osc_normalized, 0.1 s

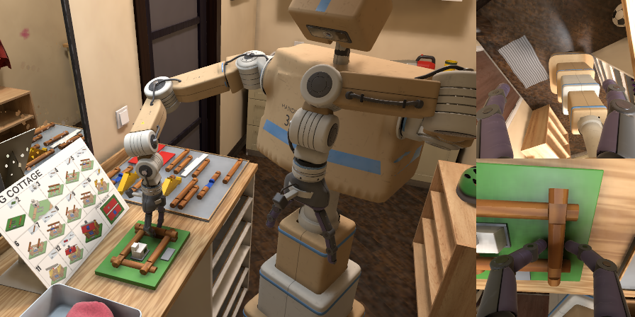R 358 -371 44, -1 0 -100, -89 -46 1, 24, tips 0 -21 146, 0 20 147. L 375 163 338, 0 0 -100, 0 -100 0, 126, tips 0 75 146, 0 -74 147. Base. Camera 908 480 841, -65 -60 -48, -69 72 3

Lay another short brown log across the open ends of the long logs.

[-0.002, 0.001, 0.041, 0.000, 0.000, 0.000, 0.59, 0.000, -0.007, 0.000, 0.000, 0.000, 0.000, 0.000, 0.000, 0.000, 0.000, 0.000, 0.000, -1.00, 0.000, 0.000, 0.000, 0.000, 0.000, 0.000, 0.000, 0.000, 0.000]
